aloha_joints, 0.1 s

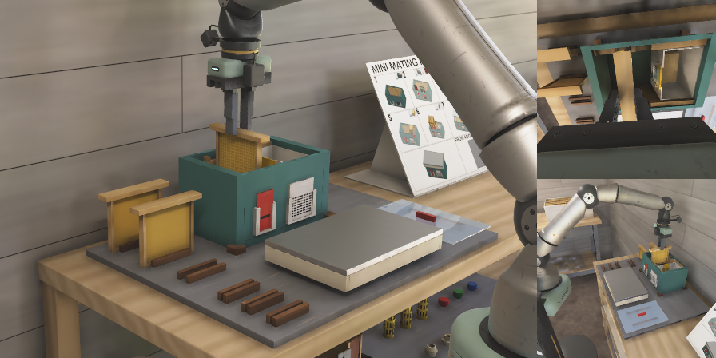R joints 66 42 -4 63 3 75 -9, 285 -590 205, 0 1 -100, -87 -49 -1, 23. Torso joints 530. Base. Camera 638 780 554, -27 -91 -30, -96 28 3
[1.144, 0.737, -0.065, 1.099, 0.052, 1.314, -0.151, 0.21, 0.530, 0.000, 0.000, 0.000]

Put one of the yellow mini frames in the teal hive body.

[1.142, 0.758, -0.066, 1.157, 0.055, 1.233, -0.154, 0.13, 0.530, 0.000, 0.000, 0.000]
